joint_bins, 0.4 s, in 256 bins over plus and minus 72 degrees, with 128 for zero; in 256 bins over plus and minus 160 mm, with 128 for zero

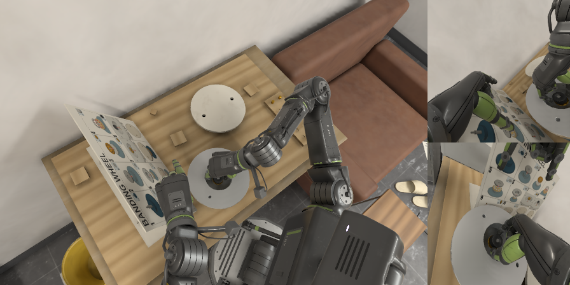R joints 117 55 -86 132 89 -76 54, 370 -126 110, 1 -1 -100, 89 46 0, 20, tips 15 23 124, 15 73 125, 6 43 66, -10 40 59, -22 40 54. L joints 115 36 -79 110 85 -53 38, 451 -25 238, 28 -33 -90, -59 68 -43, 71, tips 15 12 123, 15 -104 124, 6 -43 74, -10 -40 67, -21 -39 60. Torso joints 255. Base. Camera 339 115 904, 11 -40 -91, -90 -44 8

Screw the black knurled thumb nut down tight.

105 130 145 106 167 134 29 60 128 126 129 128 128 128 128 128 130 128 129 131 129 127 130 128 128 128 128 128 128 128 188 128 128 128 128 128 128 128 128 128 128 128 128 128 128 128 129 128 128 128
